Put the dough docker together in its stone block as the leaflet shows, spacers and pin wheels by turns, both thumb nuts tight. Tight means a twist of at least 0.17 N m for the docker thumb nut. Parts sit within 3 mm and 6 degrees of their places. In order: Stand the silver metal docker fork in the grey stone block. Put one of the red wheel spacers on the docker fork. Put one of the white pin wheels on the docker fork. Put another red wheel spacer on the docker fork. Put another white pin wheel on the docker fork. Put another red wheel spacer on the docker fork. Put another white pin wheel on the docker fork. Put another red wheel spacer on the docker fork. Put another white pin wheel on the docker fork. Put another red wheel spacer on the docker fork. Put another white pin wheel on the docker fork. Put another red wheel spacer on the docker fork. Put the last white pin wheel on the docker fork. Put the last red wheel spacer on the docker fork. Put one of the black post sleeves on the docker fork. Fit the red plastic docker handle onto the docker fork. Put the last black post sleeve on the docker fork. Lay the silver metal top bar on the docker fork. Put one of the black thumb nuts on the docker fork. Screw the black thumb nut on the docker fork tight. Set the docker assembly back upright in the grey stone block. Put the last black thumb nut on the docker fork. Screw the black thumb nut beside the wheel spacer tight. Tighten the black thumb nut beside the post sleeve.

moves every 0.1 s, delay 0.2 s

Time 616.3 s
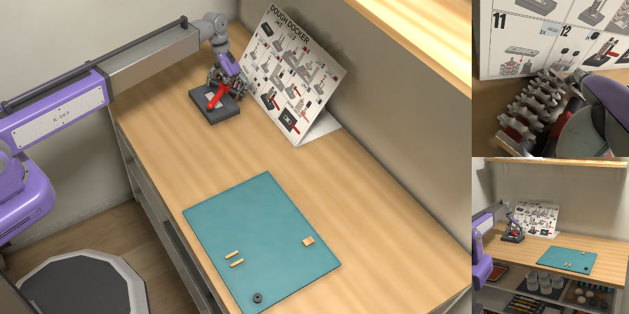C552 R485787556461592499586536465093t506497622i521632598m505632602r492526569l482528564e462728545

hold
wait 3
R500498499
R500496499
R500496499
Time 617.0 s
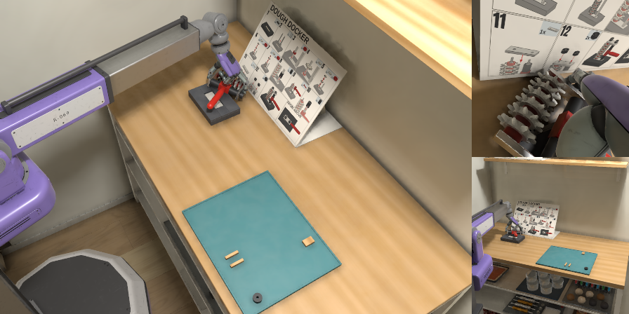C552 R485787556461592499586536465093t506497622i521631598m504632602r492526569l483528564e462728545

R500496498
R500496499
R500496499t500502500
R499496499
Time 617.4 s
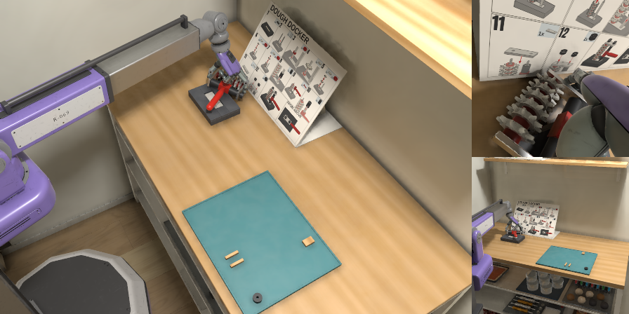C552 R485786556461592499586536465093t506498622i521631598m505632602r492526569l482528564e462727545

R499496499t501502500
hold
hold
Rt500502500
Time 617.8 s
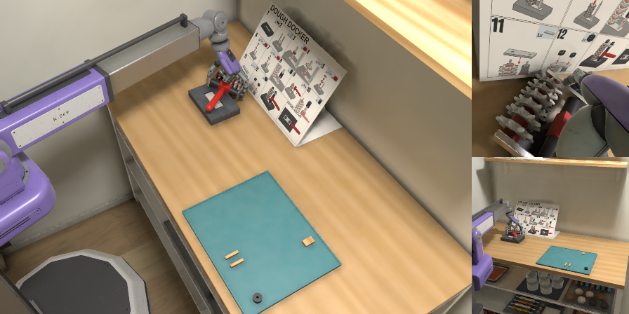C552 R485785556461592499586536465093t506499622i521631598m504632602r492526569l483528564e462727545

hold
hold
Rt500502500
hold
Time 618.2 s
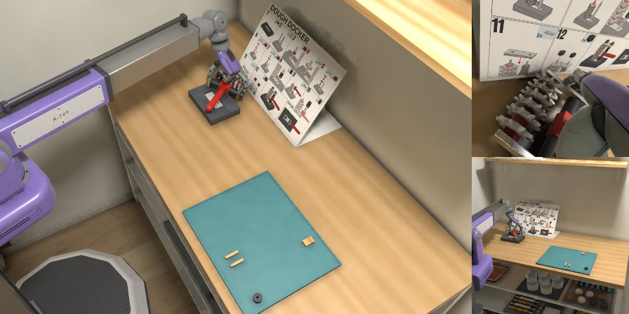C552 R485785556461592499586536465093t507500622i521631599m504632602r492526569l483529564e462726545

Rt500503500
R500499499498500501500
R499500500496499502500
R499501500495499502500
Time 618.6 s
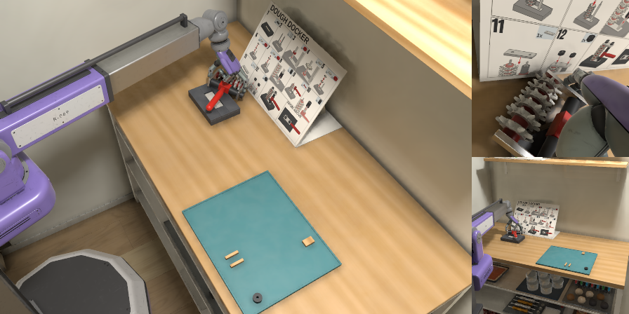C552 R485785556461592499586536465093t507500622i521632598m504632602r492526569l482528564e462726545

R499501500495499503500
R499501499495499503500
R498502499496499502500
R498501498497499501500
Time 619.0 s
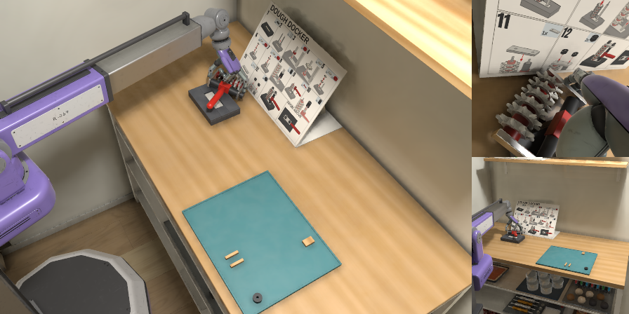C552 R485785556458590492585537463093t507500622i521632597m505632602r492526569l482528564e463727548

hold
R499499499500500501500
hold
Rt500502501
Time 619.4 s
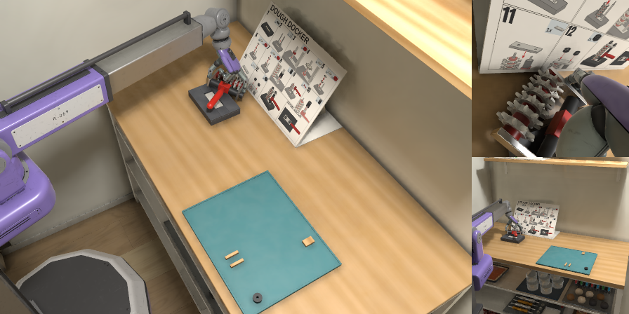C552 R484786556457589488585536463093t507500622i521632597m505632602r492526569l482528564e464728550

hold
hold
Rt498503499
Rt498512498
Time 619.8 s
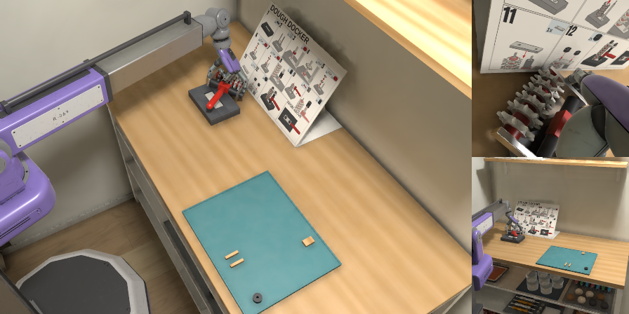C552 R484786556456589488585537463093t507500623i521632598m505632602r492526569l482528564e464728550

hold
hold
hold
R500500498
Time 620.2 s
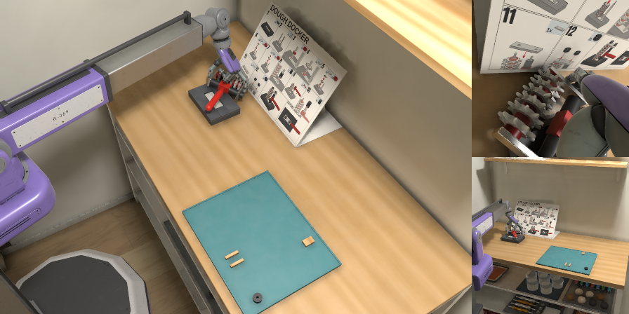C552 R484786556457589489585537463093t506504621i521634596m505634601r492526569l482528564e464728550

Rm499498502
hold
hold
hold
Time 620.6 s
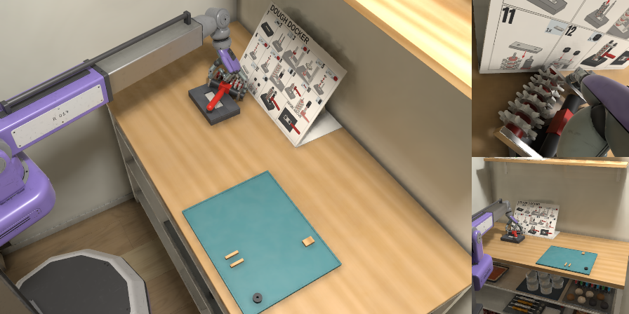C552 R484786556457589489585537463093t505504621i521635594m506635601r492526569l481528564e464728550

hold
hold
hold
hold
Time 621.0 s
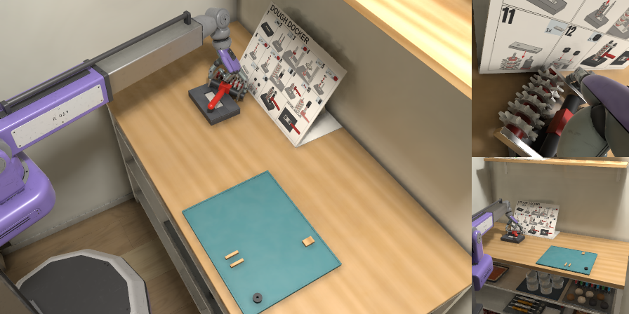C552 R484786556457589489585536463093t505505621i521635595m505635601r492526569l481528564e464728550

hold
hold
hold
hold
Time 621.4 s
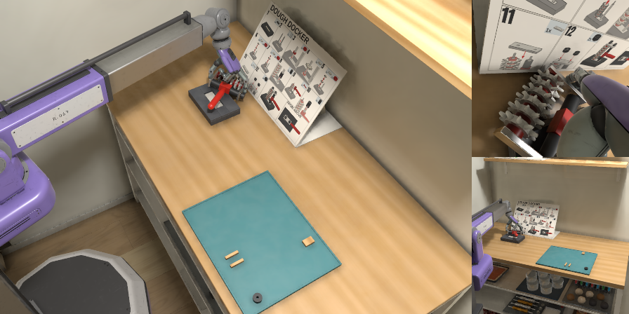C552 R484786556457589489585536463093t505505622i521635595m505635601r492526569l481528564e464728550

hold
hold
hold
hold
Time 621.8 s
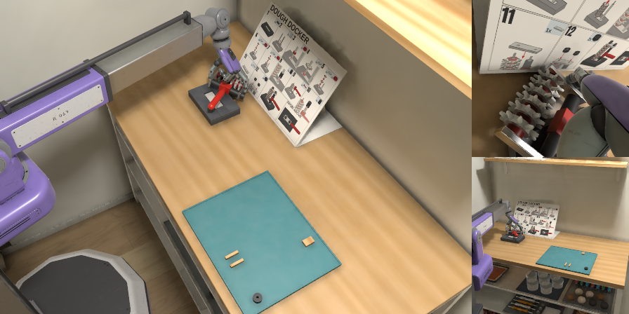C552 R484786556457590489585536463093t506506622i521635594m505636601r492526569l481528564e464728550

hold
hold
hold
hold
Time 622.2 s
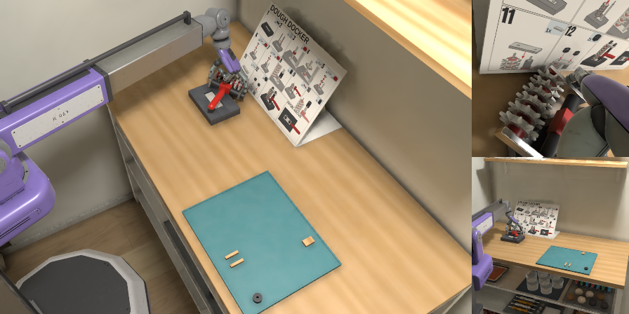C552 R484786556457589489585536463093t506506622i521635595m505636601r492526569l481528564e464728550

hold
R499500499
hold
hold
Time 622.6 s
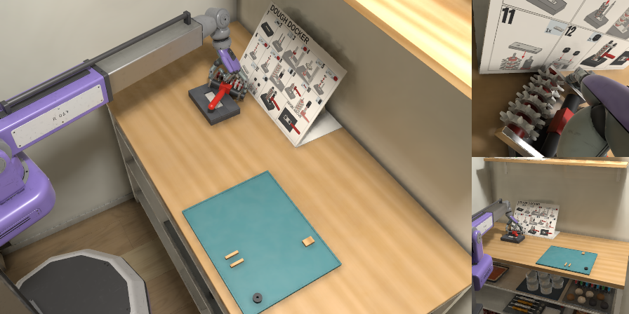C552 R484786556457590489585536463093t506506622i521635595m505635601r492526569l482528564e464728550

hold
hold
hold
hold
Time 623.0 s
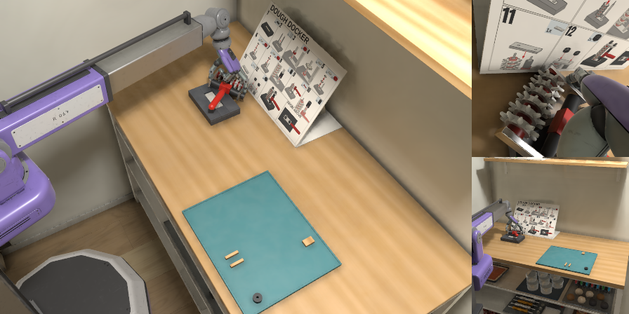C552 R484786556457589489585536463093t506506622i521636594m505636600r492526570l481528564e464728550

hold
hold
hold
hold
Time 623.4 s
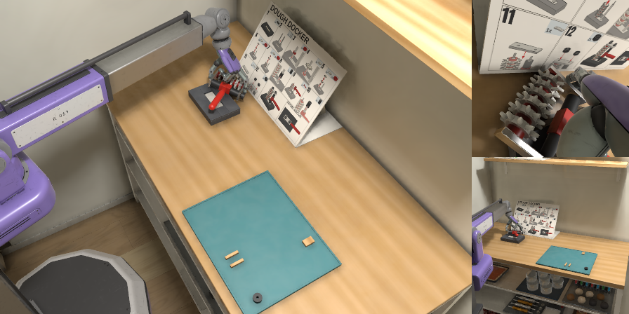C552 R484786556457590489585536463093t506506622i521636594m505636600r492526569l481528564e464728550

hold
hold
hold
Rt499506499
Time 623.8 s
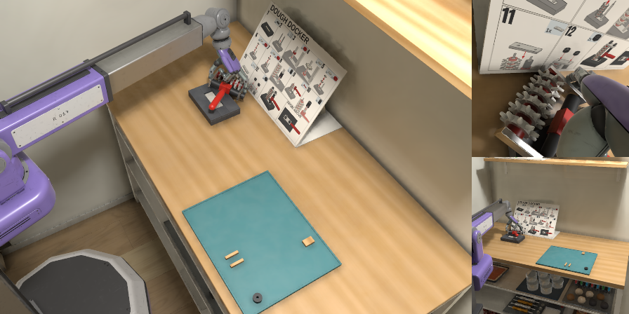C552 R484786556457590489585536463093t506506622i521635594m505636600r492526569l481528564e464728550

hold
hold
hold
hold
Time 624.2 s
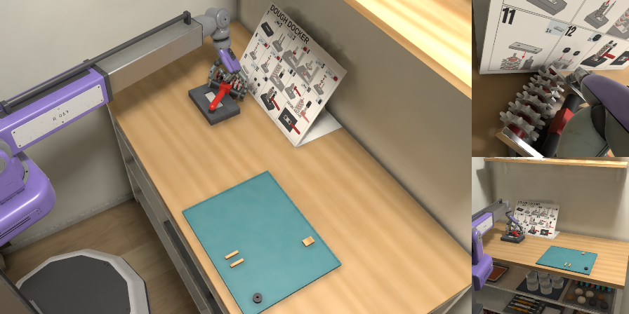C552 R484786556457590489585536463093t506506622i521635594m505636600r492526569l481528564e464728550

hold
hold
hold
hold
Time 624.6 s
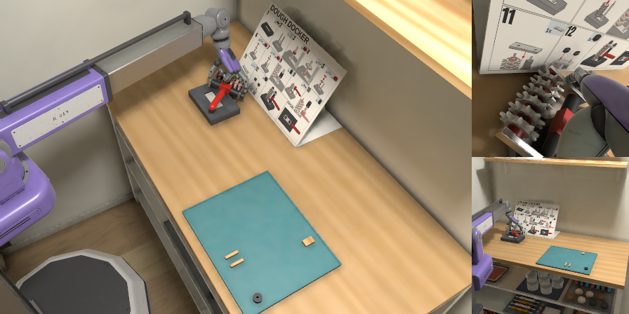C552 R484786556457590489585536463093t506506622i521635595m505636601r492526569l482528564e464728550

hold
hold
hold
hold
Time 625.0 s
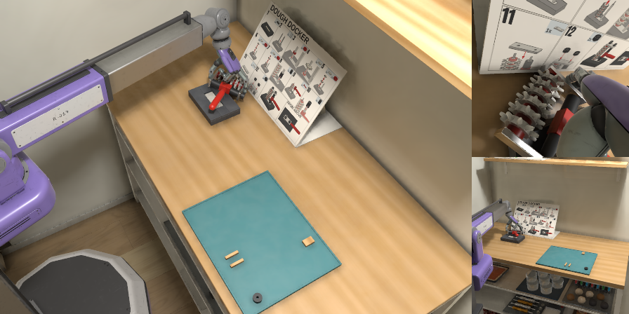C552 R485786556457590489585536463093t506505622i521635594m505636600r492526570l481528564e464728550

hold
R499498499
R499497499
R499496499
R500496499
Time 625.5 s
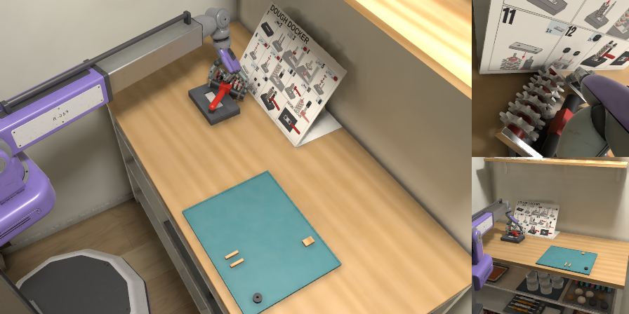C552 R484786556457589488585536463093t506506622i521636594m506636600r492526570l481528564e464728550

R500496499
R500496499
R500495499
hold
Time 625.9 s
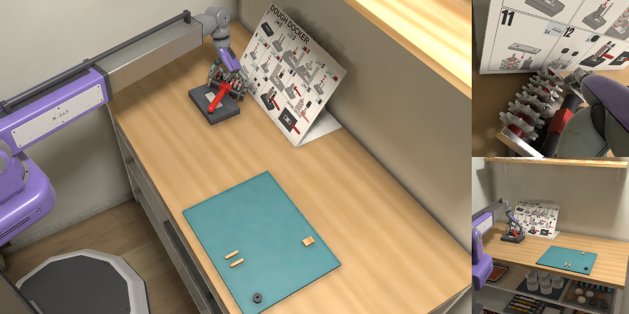C552 R484785556457589488585537463093t506506622i521634596m505636601r492526569l482528564e464727550

R499497499
hold
Rt500504499
R500500499t500506499
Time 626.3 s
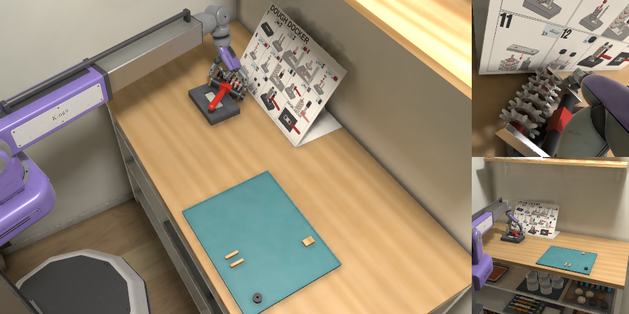C552 R484783556457589488585536463093t505509621i521631599m504635601r492526569l482528564e464726550

Rt501507499
Rt501507498
hold
hold
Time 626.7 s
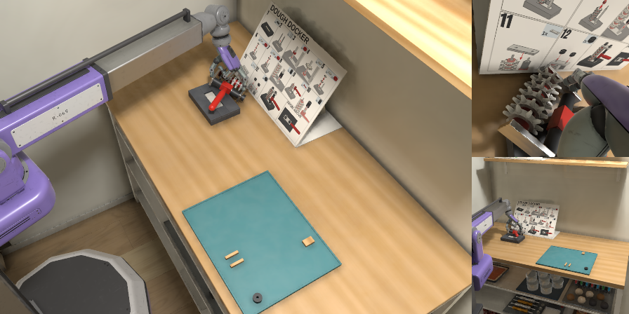C552 R484783556457589488585536463093t505513620i521631599m504633602r492526569l482528564e464726551

Rt501504499
hold
hold
hold
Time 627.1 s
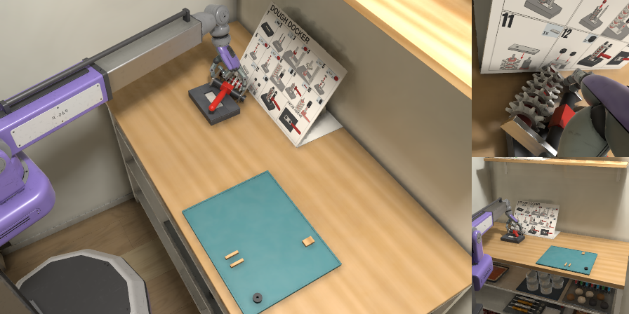C552 R484783556457589488585536463093t505517619i521631599m504633602r492526569l481528564e464726551

hold
hold
hold
hold
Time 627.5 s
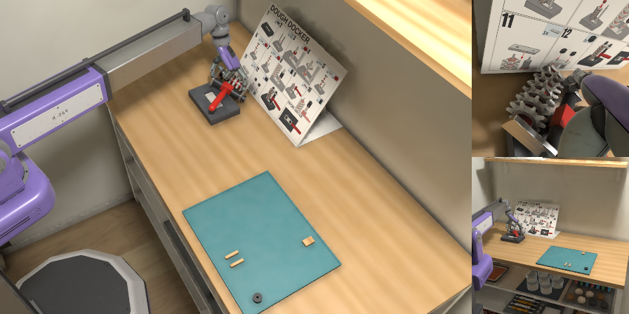C552 R484783556457589488585536463093t505517619i521631599m504633603r492526569l482528564e464726551

hold
hold
hold
hold
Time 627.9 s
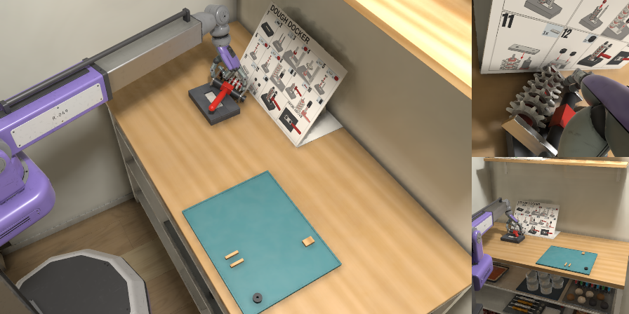C552 R484783556457589488585536463093t505517619i521631599m504632603r492526570l481528564e464726551

hold
hold
hold
hold
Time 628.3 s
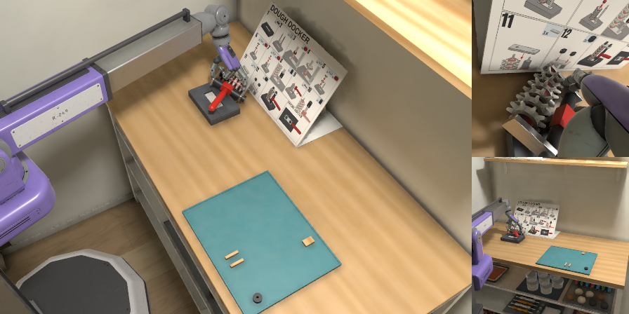C552 R484783556457589488585536463093t505518619i521631599m504633602r492526569l482528564e464726551

hold
hold
hold
hold
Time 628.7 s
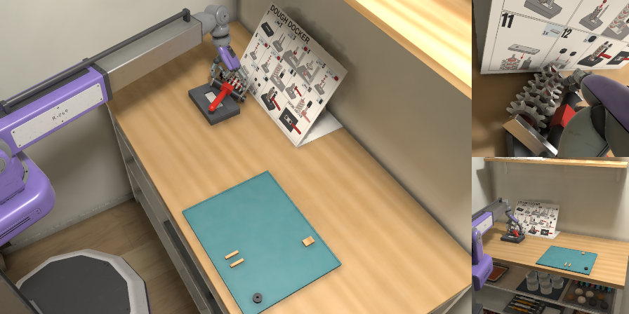C552 R484783556457589488585536463093t505518619i521631599m504633602r492526569l482528564e464726551

hold
hold
hold
hold
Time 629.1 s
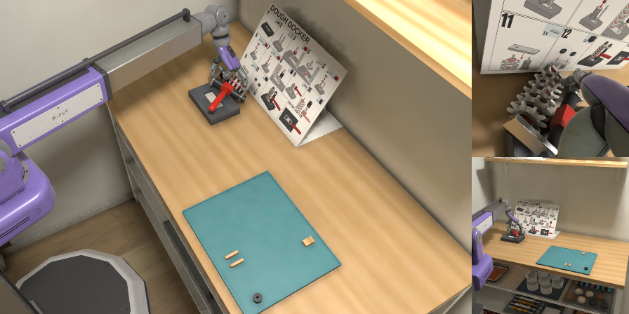C552 R484783556457589488585536463093t505518619i521631599m504633602r492526569l482528564e464726551

hold
Rt497487501
Rt496485502
Rt495484501
Rt496484499
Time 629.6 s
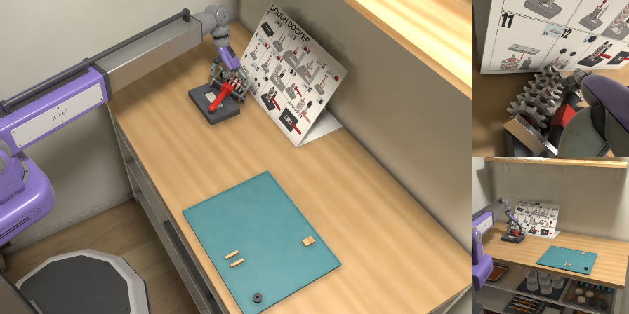C552 R484783556457589488585536463093t505516620i521631599m504633602r492526569l482528564e464726551

Rt498491499
Rt499496500
Rt500501500
hold
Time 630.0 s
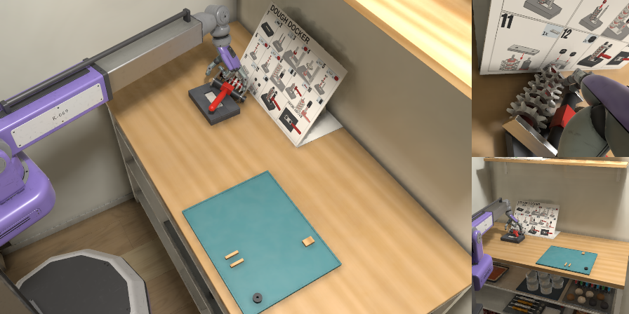C552 R484783556457589488585536463093t499495620i521631599m504633602r492526569l483528564e464726551

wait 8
R502493499502501497500
R504487498503501494500
R504482497504502492500t501498500m500501499
R504482496504502491500t503496500
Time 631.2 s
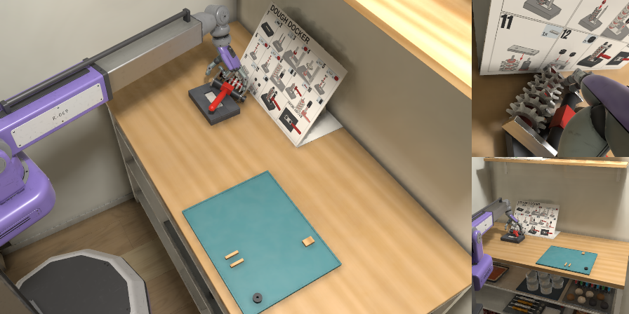C552 R485783556458590489586535462093t499496620i521631599m504632603r492526569l482528564e463725550

R503484492505502491500t503495500
R501487486505502490500
R499489481505503490500
R498491478505503489500t501499500
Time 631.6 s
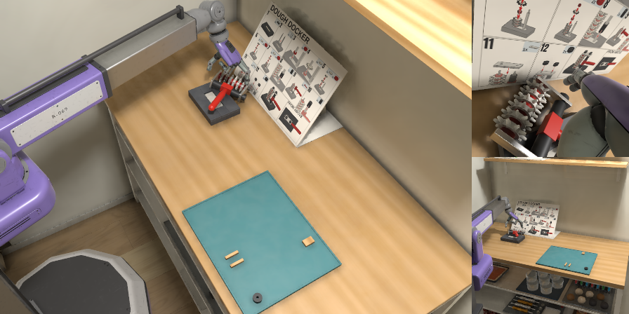C552 R487776555469595495588527462093t502493620i521631599m504633602r492526569l483528564e459720546

R498492477505503489500t501499500
R498493477505502490500
R498495478503502492500
R497499480502501495500
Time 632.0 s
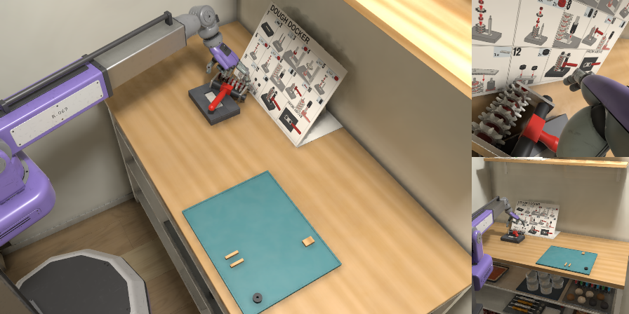C552 R487773548483599504590517460093t503491620i521631599m504633602r492526569l483528564e451718535

R497503483
R497505486
R498504492
hold
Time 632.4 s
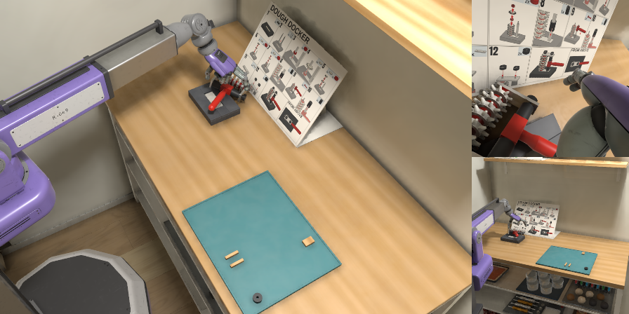C552 R487772540491599508591511459093t503491620i521631599m504633602r492526569l483528564e446719526

R499499499
hold
hold
Ri500499501
Rt503499501i501494508m500496505
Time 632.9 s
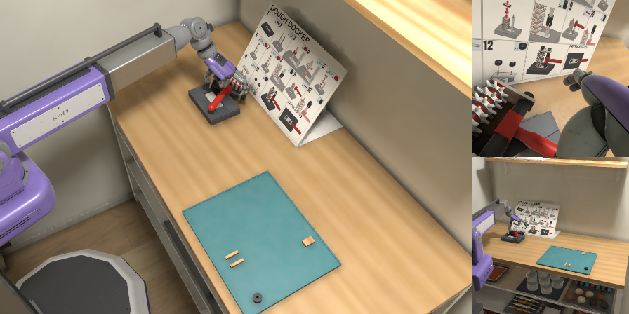C552 R486774538491599507591511459093t503491620i521631599m504633602r492526569l483528564e446720525

Rt507499501i502482515m501487512r500501502l500501501
Rt510500502i502478517m502478517r500503506l500502503
Rt509500501i502478513m502480514
Ri501490506m501488508l500503505
Ri500495502m500492504r500503504l500502504
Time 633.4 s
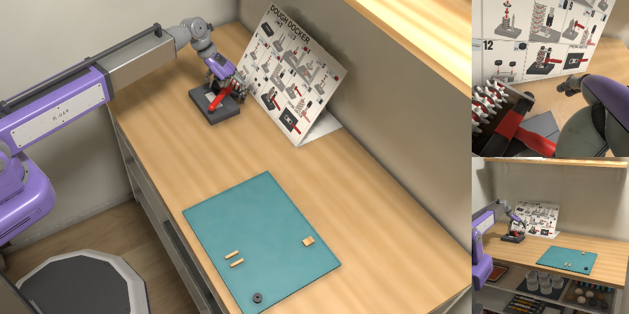C552 R486774538491599507591511459093t510490621i523615613m505621613r492527571l482529565e446720525

Rr500501502l500501502
Ri500499500r500501502l500501502
Rt500504500i500497501m500494501r500501501
Rt500507500i500494502m500491501
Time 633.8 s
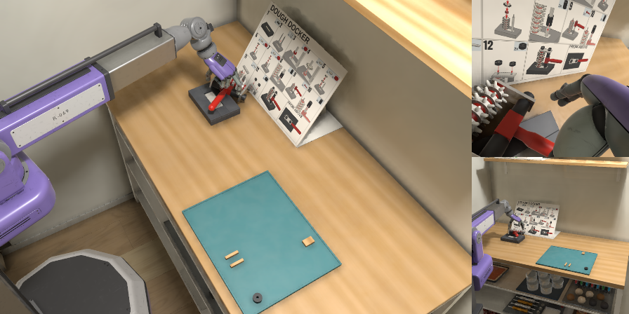C552 R486774538491599507591511459093t515490622i524604619m506606622r492530577l482532570e446720525

Rt500510500i500491503m500489500
Rt500510500i500492502m500489500
Rt500511500i500492502m500489500
Rt500511500i500491501m500489500
